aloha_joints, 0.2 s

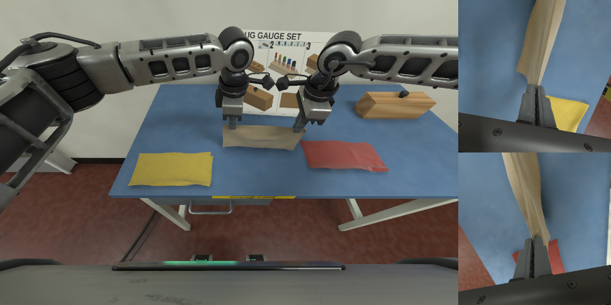R joints 98 49 -103 106 -90 80 -29, 446 -209 982, 6 0 -100, 100 -7 6, 3. L joints 87 11 -88 85 83 -90 -20, 458 -12 985, 6 0 -100, -100 7 -6, 2. Torso joints 455. Base. Head 0 54. Camera 113 0 1318, 58 0 -81, 0 -100 0
[1.510, 0.192, -1.544, 1.481, 1.450, -1.562, -0.351, 0.02, 1.707, 0.860, -1.803, 1.857, -1.576, 1.389, -0.506, 0.02, 0.455, 0.000, 0.000, 0.000, -0.002, 0.949]

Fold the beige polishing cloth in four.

[1.501, 0.216, -1.571, 1.585, 1.407, -1.535, -0.268, 0.04, 1.719, 0.900, -1.850, 1.957, -1.634, 1.338, -0.437, 0.01, 0.455, 0.000, 0.000, 0.000, -0.005, 0.948]
